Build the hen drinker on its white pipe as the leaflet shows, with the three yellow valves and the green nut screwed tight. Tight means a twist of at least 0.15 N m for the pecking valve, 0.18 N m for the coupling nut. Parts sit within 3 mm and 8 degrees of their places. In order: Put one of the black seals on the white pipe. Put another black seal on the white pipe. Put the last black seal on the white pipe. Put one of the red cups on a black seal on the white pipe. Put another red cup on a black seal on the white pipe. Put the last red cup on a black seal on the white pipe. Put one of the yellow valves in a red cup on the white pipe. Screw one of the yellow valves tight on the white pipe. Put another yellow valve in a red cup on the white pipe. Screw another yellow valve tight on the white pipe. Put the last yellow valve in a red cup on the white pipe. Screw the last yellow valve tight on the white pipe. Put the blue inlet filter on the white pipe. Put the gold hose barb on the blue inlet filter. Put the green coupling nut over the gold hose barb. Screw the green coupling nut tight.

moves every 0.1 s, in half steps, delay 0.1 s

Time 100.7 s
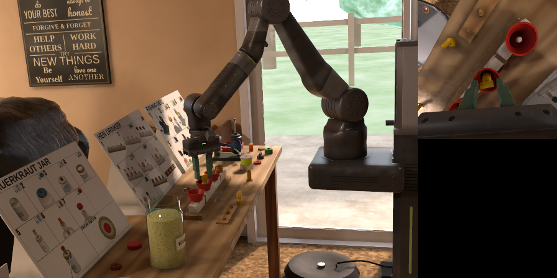C513 R486629667501600501417501445033e545499675

R503498502499392502500
R503498502500392500500
R502498501500400500500
R502498501500438500500
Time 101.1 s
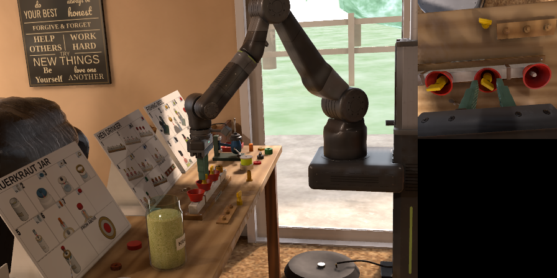C513 R486629668500600500485500401033e545499675

hold
hold
R503498500500500500467
hold
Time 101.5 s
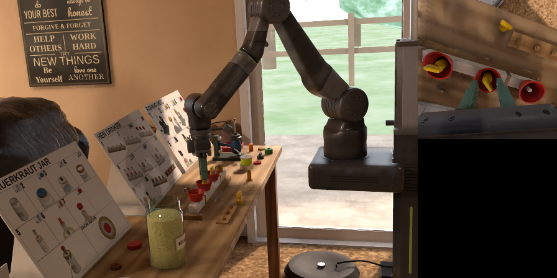C513 R486629668500600501512501401033e545499675

hold
hold
hold
hold
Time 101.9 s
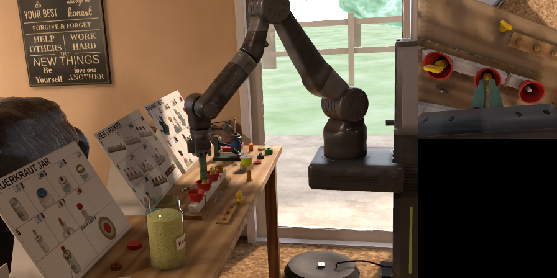C513 R486629668500600501512501401006e545499675

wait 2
R502500501500546500500
R502500501500592500500
R502500501499608502500
R503500500499608502500
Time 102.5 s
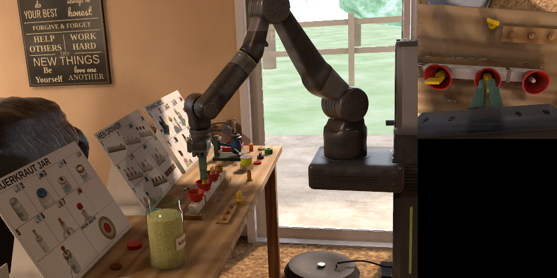C513 R486629668500600501478501402006e545499675

R501498498500608500500
R501498498500608500500
R501498498500608500500
R501498498500608500500
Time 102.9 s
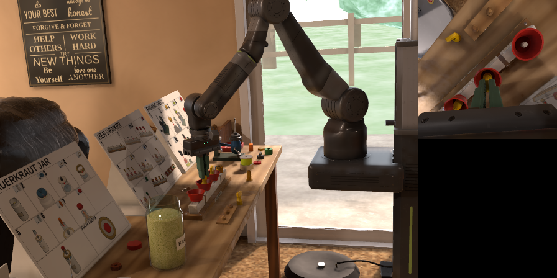C513 R486629668501600500413501451006e545499675

R500498500500608500500
R500498500502610501500
R500498500502610501500
R500498500500608500500
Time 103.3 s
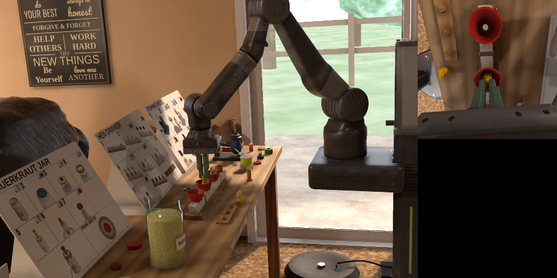C513 R486629667500600500405500531006e545499675

R500498500500608500500
R500498500500608500500
R500498500500608500500
R499498502500608500500
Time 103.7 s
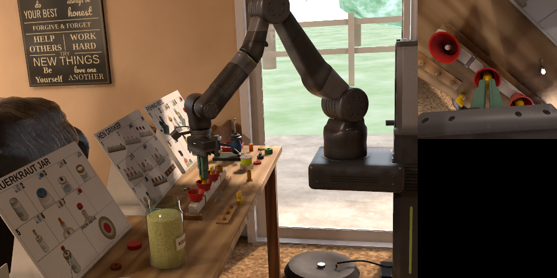C513 R486629668500600500459500591006e545499675

R499498502500608500500
R500498500500608500500
R502498501500610500500
R500498503500610500500
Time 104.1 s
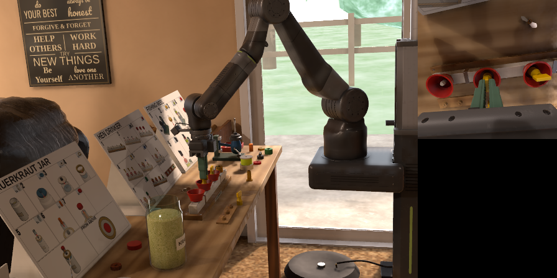C513 R486629668500600500540500592006e545499675

R502498501500608500500
R502498501502608501500
R502498501502608501500
R503498502502608501500
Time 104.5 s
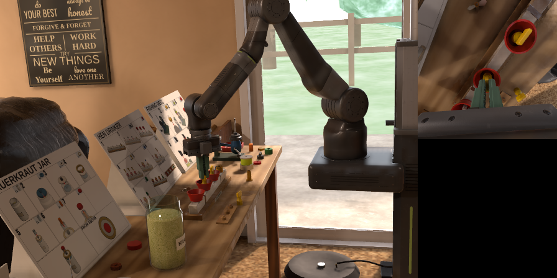C513 R486629668500600500595500532006e545499675

R503498502502608501500
R502496501502608501500
R502496501500608500500
R502496501500600500527
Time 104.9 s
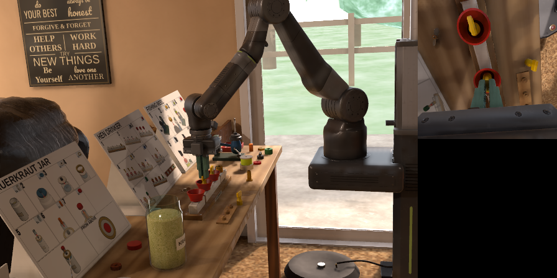C513 R486629668500600500587500451006e545499675

R502496501500562500500
R502496501500522500500
hold
hold
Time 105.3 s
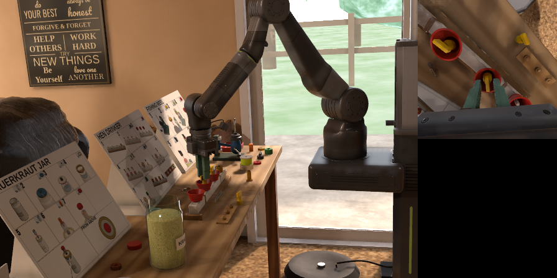C513 R486629668500600500554500416033e545499676

hold
R503500500500492500500
R502498501500454500500
R502498501500414500500
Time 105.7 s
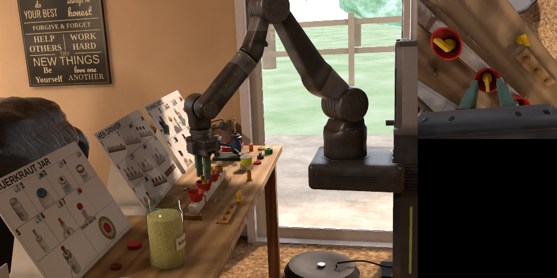C513 R486629668500600500560500420033e545499675

R503498502500396500500
R503500502500392500500
R502498501500392500500
R502498501500392500500
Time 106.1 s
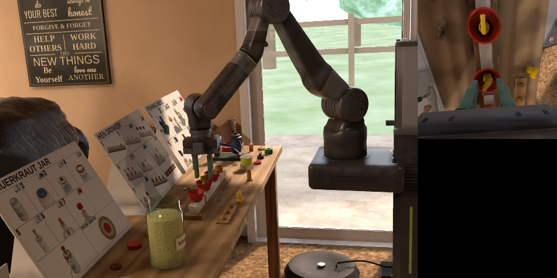C513 R486629668500600500599500487033e545499675

R502498501499392502500
R502500501500392500500
R502498501500392500500
R503498500500392500500
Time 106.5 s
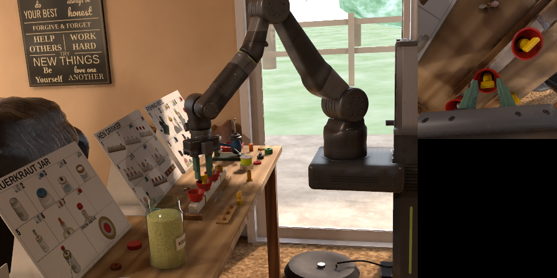C513 R486629668500600500577500564033e545499675

R502498501500392500500
R502498501500392500500
R502498501500392500500
R502498501500400500500
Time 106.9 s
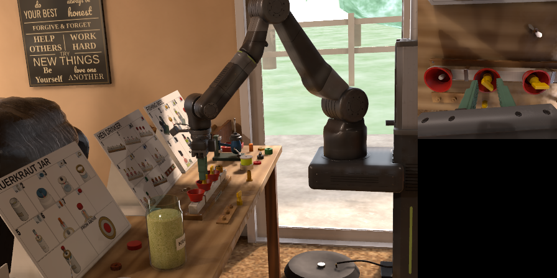C513 R486629668500600500504500600033e545499675

R502500501500440500500
R502500501500480500500
hold
R503498500500500500467
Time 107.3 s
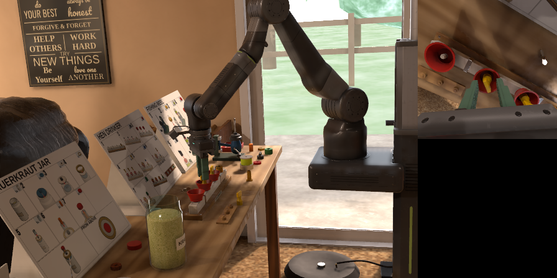C513 R485629668500600500467500594033e545499675

hold
hold
hold
hold
hold
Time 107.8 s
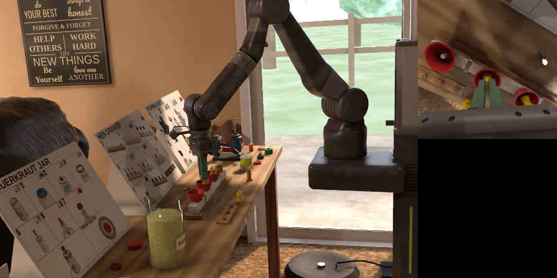C513 R486629668500600500467500594006e545499675

R502498501500504500500
R502498501500528500500
R502498501500556500500
R503498502500582500500
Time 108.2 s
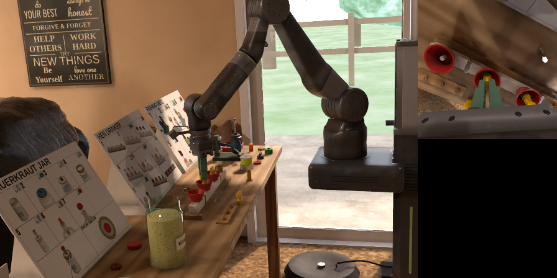C513 R486629668500600500476500597006e545499675

R503496502500600500500
R503496502500606500500
R504496501500608500500
R504496501500608500500
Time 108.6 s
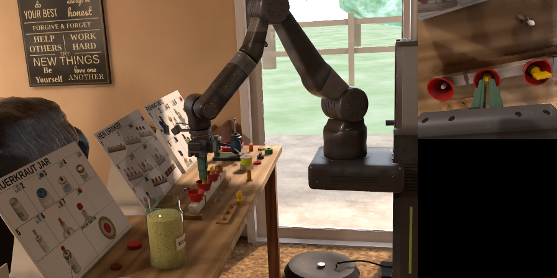C513 R486629668500600500545500589006e545499675

R503496500500608500500
R503496500500610500500
R503496500500606500500
R503496500500590500500
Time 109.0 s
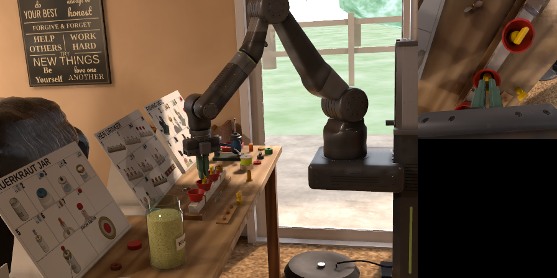C513 R486629668500600500597500526006e545499675

R503496500502570501500
R503496500502540501500
hold
R503496500500504500500
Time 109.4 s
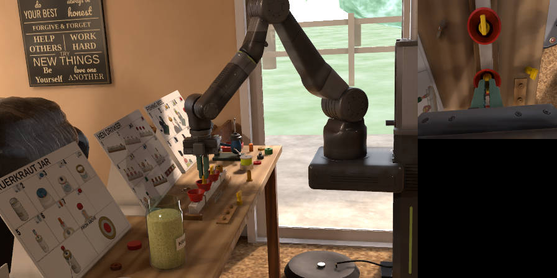C513 R486629668500600500597500476006e545499675

hold
R503496500500502500527
hold
hold
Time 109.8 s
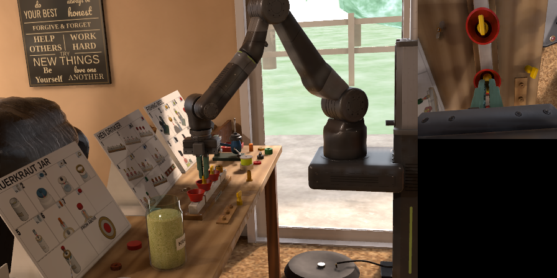C513 R486629668500600500597500474006e545499675

hold
hold
hold
R502496501499496502500
R502480501499482502500
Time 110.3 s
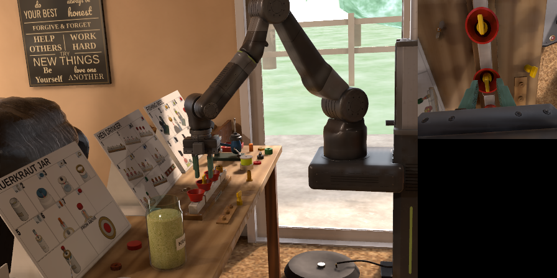C513 R486629668500600500597500474033e545499675

R504464501500464500500
R511468499500448500500
R519480495500436500500
R525492494500432500500
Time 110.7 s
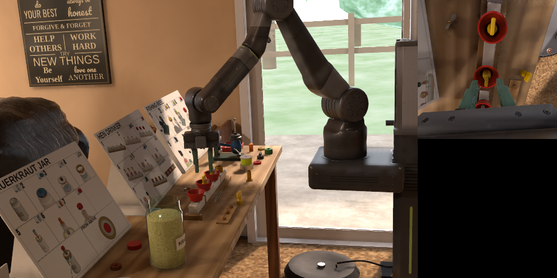C513 R487623668500600500600500499033e549496677

R528496494500432500500
R528500494500432500500
R526504493500430500500
R526506493500430500500
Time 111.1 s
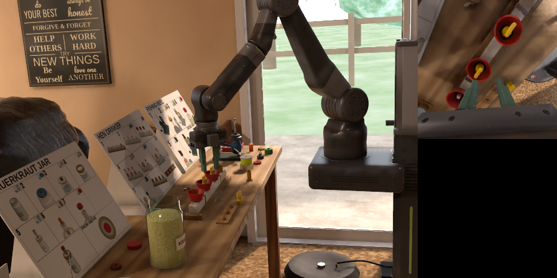C513 R492623666500600500587500550033e552494676

R528506494500432500500
R527506495500432500500
R527506495500432500500
R527506495500432500500
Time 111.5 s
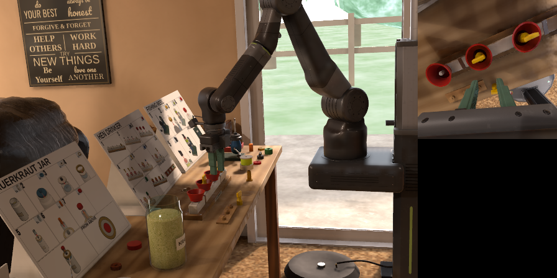C513 R498624664500600500549500587033e554493675

R525506494500432500500
R525508494500432500500
R526508493500432500500
R526508493500430500500
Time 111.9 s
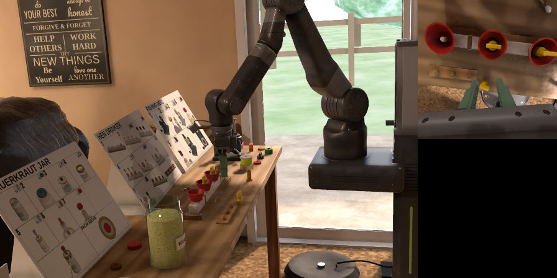C513 R503626663500600500499500600033e556492673

R525508494500430500500
R525510494500432500500
R525510494500432500500
R524512496501432498500
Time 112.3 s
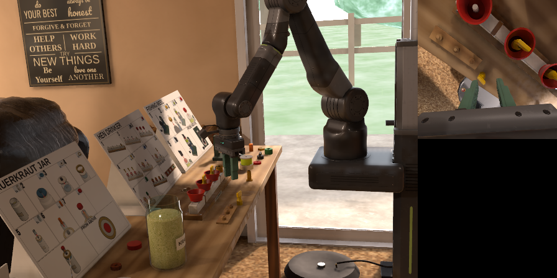C513 R508628661500600500448500585033e558492672

R521514496500434500500
R517520495500446500500
R512522497500462500500
R506516499500480500500
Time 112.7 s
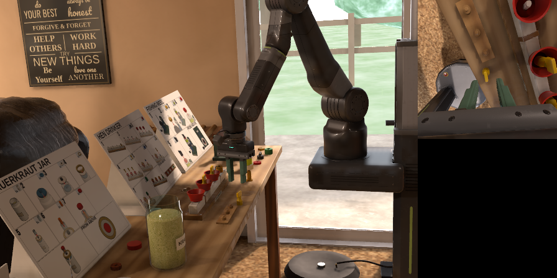C513 R513632659500600500414500551033e558493669

R502504501
hold
hold
R502516501498506499500
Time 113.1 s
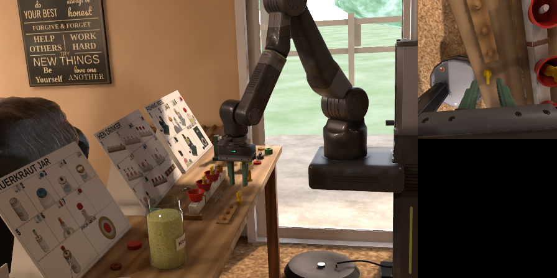C513 R513634659500600500410500543033e556494668

R502534501498508499500
R502538501500506500500
R503528502500504500500
R503514502
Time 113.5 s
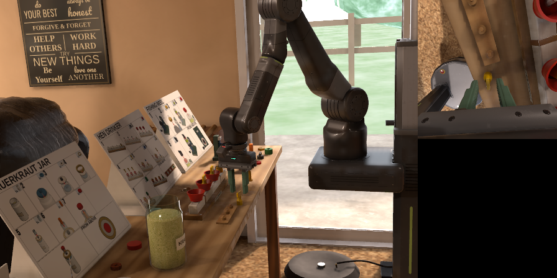C513 R514641659501600500412501547033e552498665

R502504501
hold
R502498501500500500467
hold
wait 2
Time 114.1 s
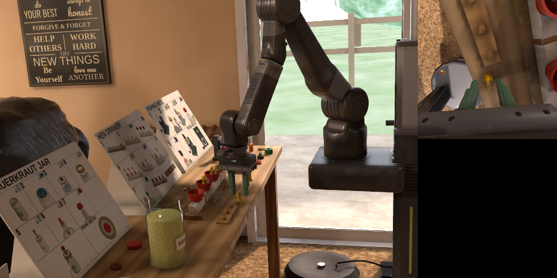C513 R514642659501600500412501548033e551499665

hold
hold
hold
hold
R490468497499490502500
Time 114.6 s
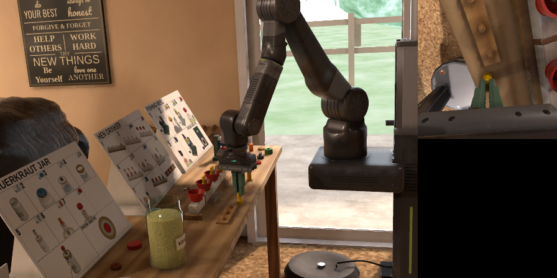C513 R514642659501600500412501548006e551499665

R476436491499478502500
R460428483500470500500
R443438473501464498500
R429450464500462500500
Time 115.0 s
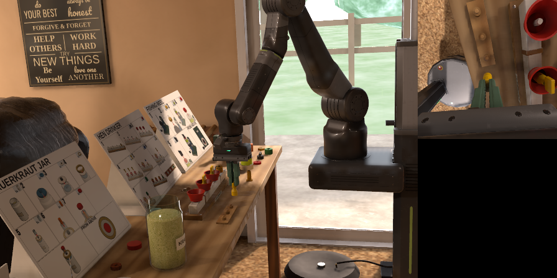C513 R508631657500600500406500535006e556494669

R423458462500464500500
R422462464500464500500
R423464465499464502500
R437474470499470502500
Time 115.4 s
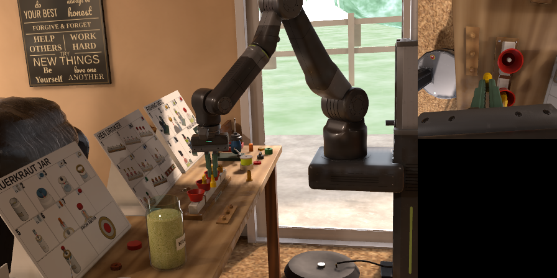C513 R491621649501600500400501506006e553496668

R452486477499478502500
R473508486500486503500
R489522494502494501500
R498518499500498500500
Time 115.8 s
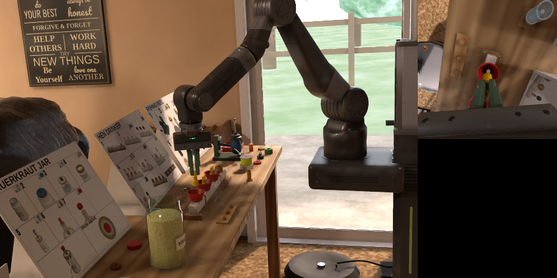C513 R480619643500600500401500488006e548501666

R500504500
hold
hold
R504512501
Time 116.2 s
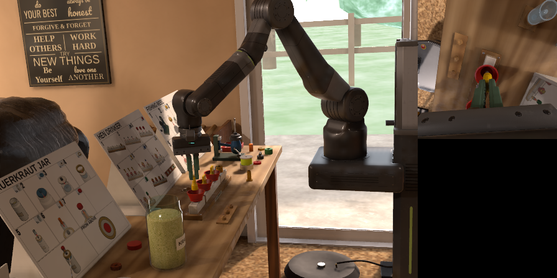C513 R479622643500600500401501487006e546502665

R506528502
R503534502
R503528502500506500500
R503516502499544502500
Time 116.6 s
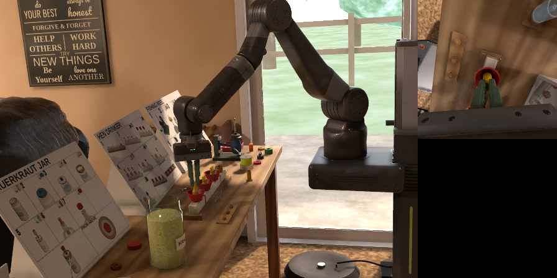C513 R480627643501600501401501488006e544504663

R503506500499584502500
R503504500500602500500
R504504501498608499500
R504504501500610500500
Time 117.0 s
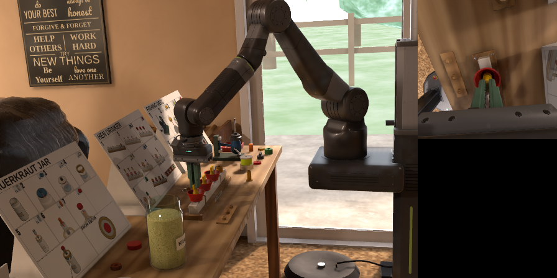C513 R480628643500600500412500548006e544505663

R503504500500610500500
R503504500500610500500
R503504500500610500500
R502504501499608502500
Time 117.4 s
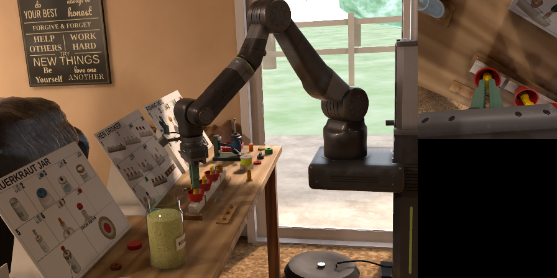C513 R480628644500600501477500597006e543505663

R502504501499608502500
R502504501499610502500
R503504502499610502500
R503504502500610500500
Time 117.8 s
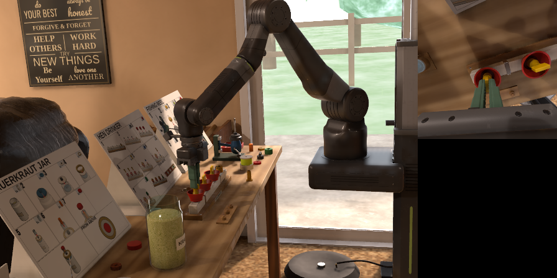C513 R480628644500600500556500583006e543505663

R503502502500610500500
R503502502500610500500
R503502502500610500500
R503502502500610500500
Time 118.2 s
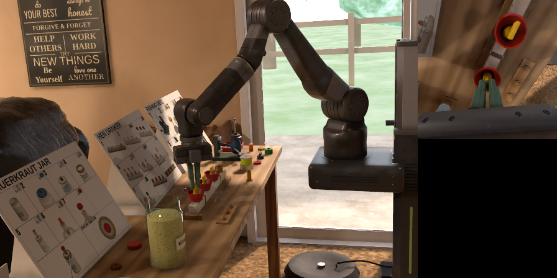C513 R480628644500600500599500514006e543505663

R502502504500610500500
R503502502500608500500
R503502502500598500527
R503502502500560500500
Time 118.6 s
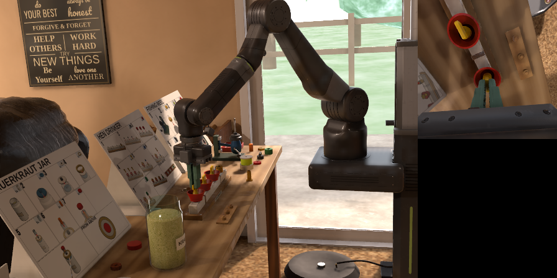C513 R480628644500600500578500437006e543505663

hold
R505502504500504500500
hold
hold
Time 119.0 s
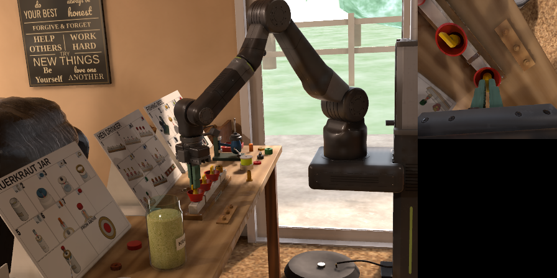C513 R480628644500600500566500424006e544505663

hold
R502498501
R502496501500492500500
R502498501500454500500
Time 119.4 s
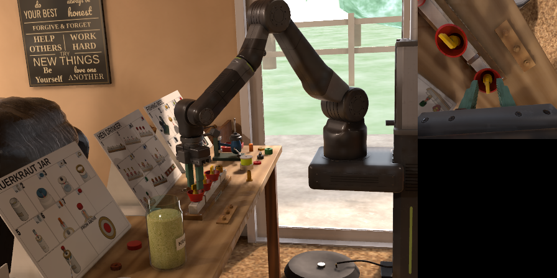C513 R480629644500600500566500425033e543505663

R502498501500414500500
R502498501500396500500
R503498500500392500500
R503498500500392500500
